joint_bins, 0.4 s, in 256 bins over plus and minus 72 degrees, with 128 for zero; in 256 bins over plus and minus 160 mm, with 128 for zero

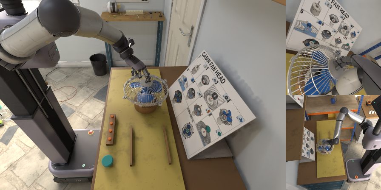R joints 123 21 48 111 74 73 -49, 508 -64 175, 9 3 -100, 75 -66 5, 78, tips 11 -7 104, 18 88 104, 3 79 105, -9 34 55. Torso joints 846. Base. Camera 484 -657 630, 4 72 -69, 100 -5 1

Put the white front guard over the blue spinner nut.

129 128 129 128 129 129 127 231 128 128 128 128 128 128 128 124 129 128 128 128 128 128 128 128
